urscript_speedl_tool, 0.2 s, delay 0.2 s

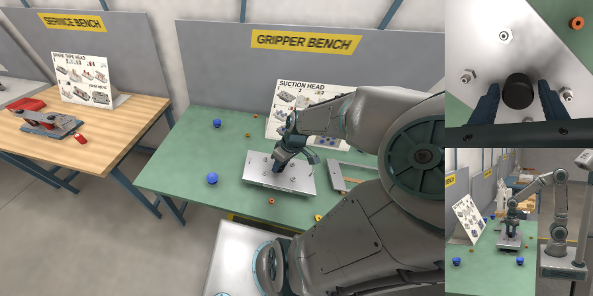R 232 501 339, 0 100 0, -82 0 -57, 48. Base. Head 14 49. Camera 589, 0 75 66, 100 0 0

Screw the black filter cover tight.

speedl(in_tool([0.002, -0.001, 0.000, 0.01, 0.00, -2.00]), a=5)
rq_move(143)
set_base([0.000, 0.000, 0.00])
set_head([0.00, 0.00])
